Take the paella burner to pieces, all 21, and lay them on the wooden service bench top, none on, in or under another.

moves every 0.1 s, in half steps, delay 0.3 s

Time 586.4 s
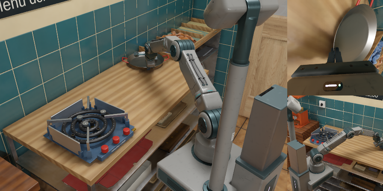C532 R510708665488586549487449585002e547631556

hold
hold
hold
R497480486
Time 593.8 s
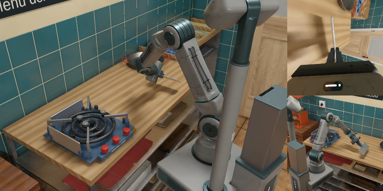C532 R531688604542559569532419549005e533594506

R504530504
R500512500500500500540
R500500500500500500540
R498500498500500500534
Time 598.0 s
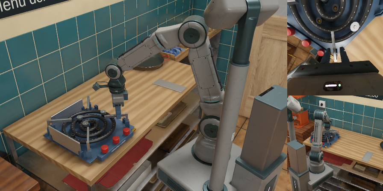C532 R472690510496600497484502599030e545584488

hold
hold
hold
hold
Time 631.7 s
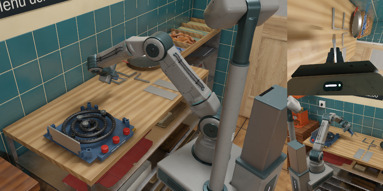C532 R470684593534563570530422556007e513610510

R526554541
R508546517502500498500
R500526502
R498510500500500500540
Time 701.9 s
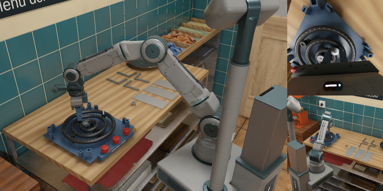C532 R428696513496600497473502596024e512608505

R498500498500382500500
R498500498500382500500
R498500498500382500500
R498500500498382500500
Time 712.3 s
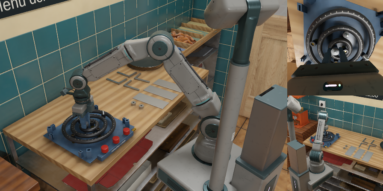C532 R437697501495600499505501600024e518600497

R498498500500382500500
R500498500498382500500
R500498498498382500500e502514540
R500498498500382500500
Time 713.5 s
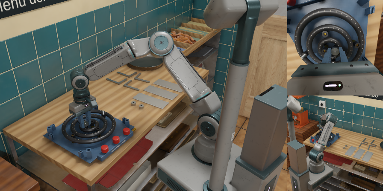C532 R438697498505600499442502419024e519608517

R502498500500440500500
R502498500500480500500
hold
hold
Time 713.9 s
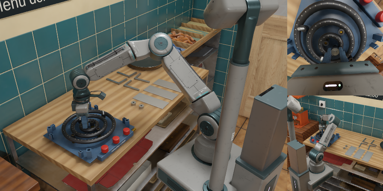C532 R439697499504600503517502402024e519614525

R502498500500500500515
R502498500500500500512
hold
hold
R500500500500526500500
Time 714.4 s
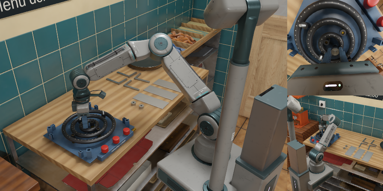C532 R439696499504600503519502402039e519614525

R500500500500574500500
R500500498500608500500
R500500498500616500500
R500500500500618500500
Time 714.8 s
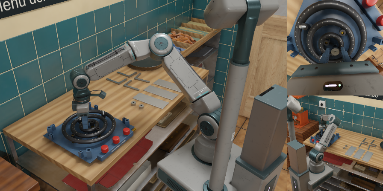C532 R439696499505600502511502401036e519614525

R500498502500618500500
R500498500500618500500
R500498500500618500500
R500500500500618500500
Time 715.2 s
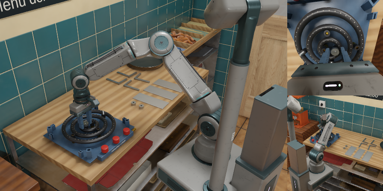C532 R438697498505600497425502434036e519607515

R500500500500616500500
R500500500500616500500
R500500500500618500500
R500500500500618500500
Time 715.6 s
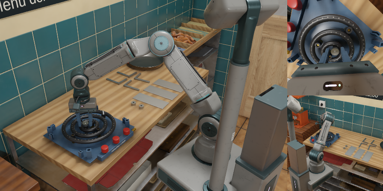C532 R436696498501600495402502517036e519603507

R500498500500618500500
R500500500500618500500
R500500500500618500500
R500500500500618500500
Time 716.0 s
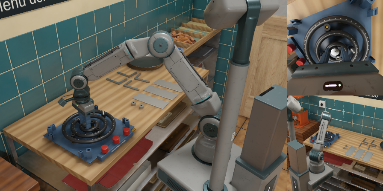C532 R436696500497600496442502582036e518601502

R502498500500616500500
R502500500500616500500e496498480
R500500500500618500500
R500500500500618500500
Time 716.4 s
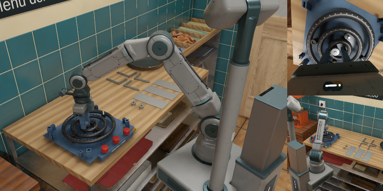C532 R436696501494600500528502596036e517600495

R500498500500618500500
R500498500500618500500
R500500500500618500500
R500500500500616500500
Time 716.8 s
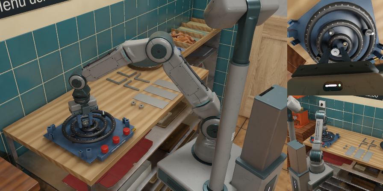C532 R438696501497600505596502529036e516599488

R500500502500616500500
R500500502500618500500
R502500500500618500500
R502500498500612500500
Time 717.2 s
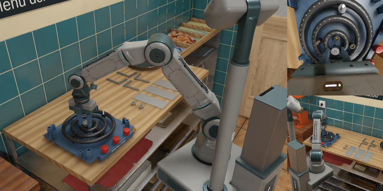C532 R439696500502600505582501443036e515600481

R500500498500600500500
R500500500502572500484
R500500500502534500500
hold
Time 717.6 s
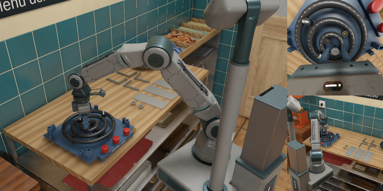C532 R439696499505600502520501402036e514600477

hold
R500500500500476500500
R502500500500434500500
R502500500500402500500
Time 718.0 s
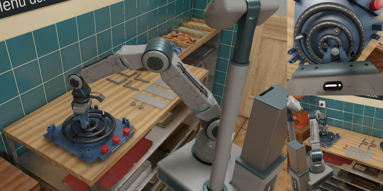C532 R439696499505600501487502401025e514600474

R502500500500388500500
R502500500500384500500
R500500500500382500500
R500500500500382498500
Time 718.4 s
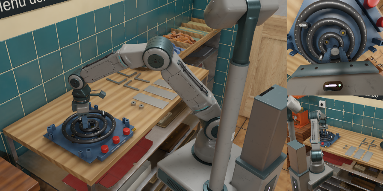C532 R439696499504600504540502408025e515600479

R500500500500382498500
R500500500498382500500
R500500500498382500500
R500498500500382500500
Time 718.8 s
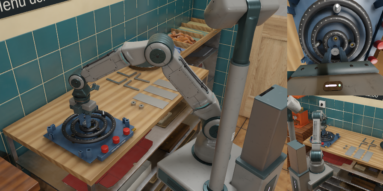C532 R439696500500600506593502463025e516599483

R500498500500382500500
R500498500500382500500
R500498500500382500500
R500498500500382500500
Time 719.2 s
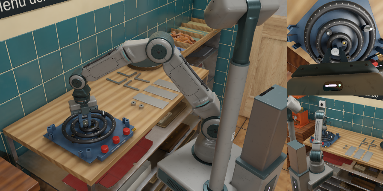C532 R438696501496600503581502559024e517599491

R500498500500382500500
R500498500500384500500
R498498500500384500500
R498498500500382500500
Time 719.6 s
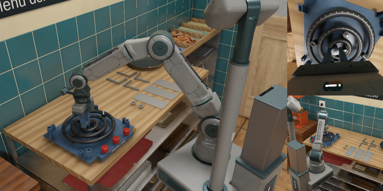C532 R437696501495600499516502599024e518600496

R498498500500382500500e502512538
R498498500500382500500
R498498498500382500500
R498500498500382500500
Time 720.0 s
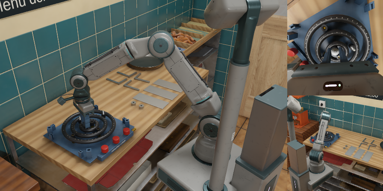C532 R436696500497600495433502575024e518602502

R498500498500382500500
R498500498498382500500
R500500500498382500500
R500500500500382500500
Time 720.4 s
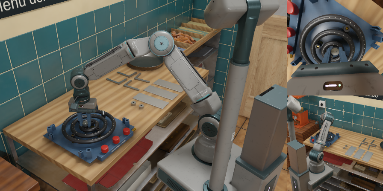C532 R437696498503600496401502484024e519605512

R500500498500382500500
R498500498500386500500
R500500498500392500500
R500500500500418500500
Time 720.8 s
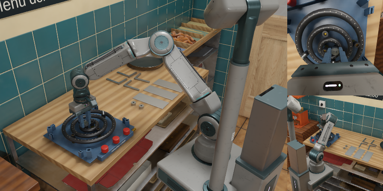C532 R438696498505600499442502419024e519609518

R500500500498460500500
Re497510510
R500500500500500500500
hold
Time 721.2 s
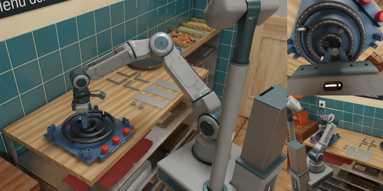C532 R439696499504600503517502402024e519613525

hold
R500500500500500500515
R500500500500500500512
hold
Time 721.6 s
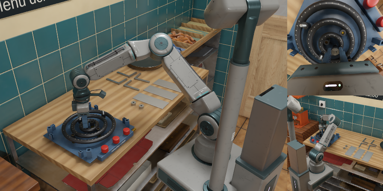C532 R439696499504600503519502402024e519614525

hold
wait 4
R500500500500528500500
R500500500500574500500
R500498498500606500500
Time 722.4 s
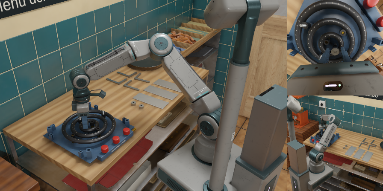C532 R439696499504600503519502402036e519614525

R500498500500616500500
R502498500500618500500
R500500500500618500500
R500500500500618500500
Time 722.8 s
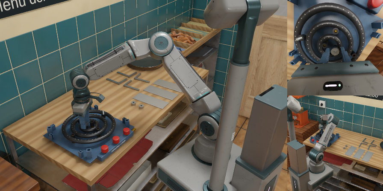C532 R438696498505600500461502408036e519609519

R500498502500618500500
R502498500500618500500
R500500500500618500500
R500500500500616500500
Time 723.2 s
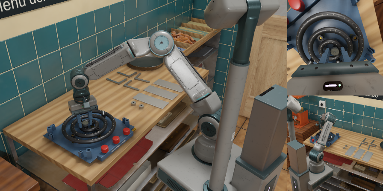C532 R437696498503600496404502473036e519605511

R500500500500616500500
R502500500500618500500
R502500500500618500500
R500500500500618500500
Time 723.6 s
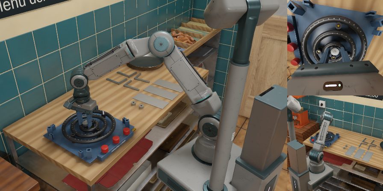C532 R436696499499600495413502549036e519602505

R500498500500618500500
R500498500500618500500
R502500500500618500500
R502500500500616500500
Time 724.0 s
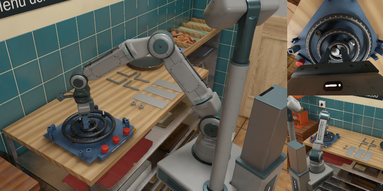C532 R436696500495600498483502599036e518600498

R500500500500616500500
R500498500500618500500
R500500500500618500500e498498480
R500500500500618500500
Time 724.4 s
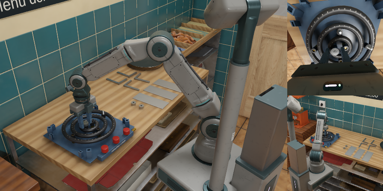C532 R438696501495600502566502575036e517599491

R500500500500618500500
R500500498500618500500
R500500500500618500500
R500500500500616500500
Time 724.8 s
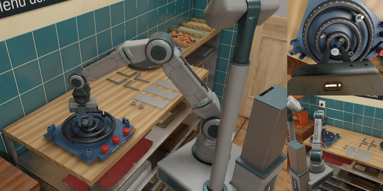C532 R439696501499600505600501495036e516599486

R500500500500616500500
R500500500500612500500
R500500500502600500500
R500500500502572500485
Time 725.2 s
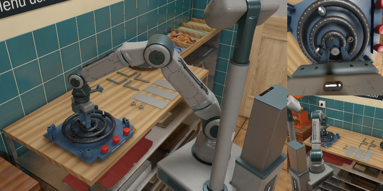C532 R439696500503600504559501419036e515599480

R502500500500534500500
hold
hold
R500500500500476500500
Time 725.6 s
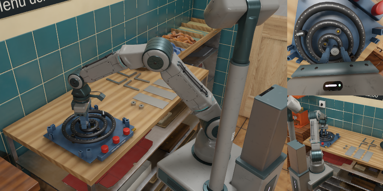C532 R439696498505600502491502400036e514600474

R500500500500434500500
R500500500500402500500
R500500500500388500500
R500500500500384500500
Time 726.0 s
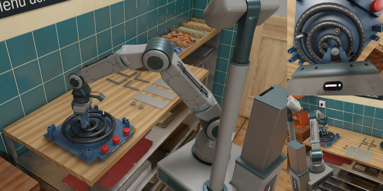C532 R439696499505600501494502400026e514600475

R500500500500382500500
R500500500500382500500
R500500500500382500500
R500500500500382500500
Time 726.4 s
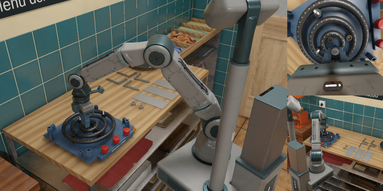C532 R439696500502600505575502434026e515599482

R500500500498382500500
R500500500498382500500
R500500500500382500500
R500500500500382500500
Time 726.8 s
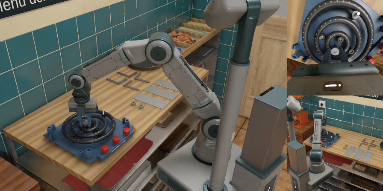C532 R439696501498600505600502507026e516599486

R500500500500382500500
R500500500500382500500
R500498500500382500500
R500498500500384500500
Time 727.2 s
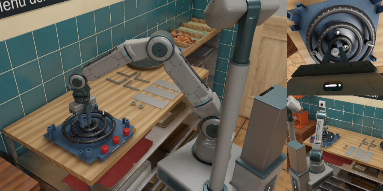C532 R437696501495600501548502588026e518599494

R500498500500384500500
R500500500500382500500
R500500500500382500500
R500500500500382500500e502514538
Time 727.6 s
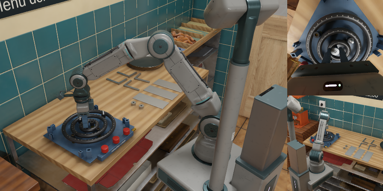C532 R436696500496600496462502592026e518601501

R500500500500382500500
R500500498500382500500
R500500498500382500500
R500500498498382500500
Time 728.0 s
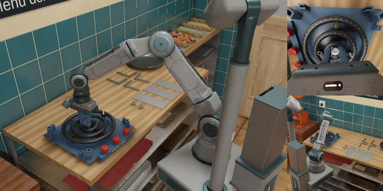C532 R437696499500600495404502528026e519604508

R500500498498382500500
R500500498500382500500
R500500500500382500500
R500500500498386500500
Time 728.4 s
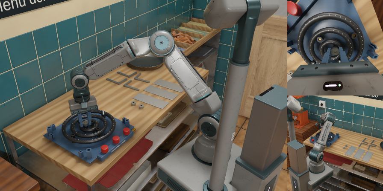C532 R438696498504600497412502452026e519606514

R500500500498392500500
R500500500500418500500
R500500500500462500500
hold
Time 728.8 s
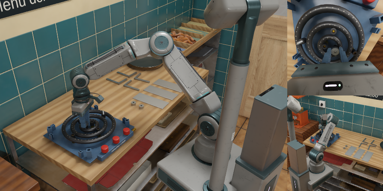C532 R439696499505600501492502400026e519612523

hold
R500500500500500500514
R500500500500500500511
hold
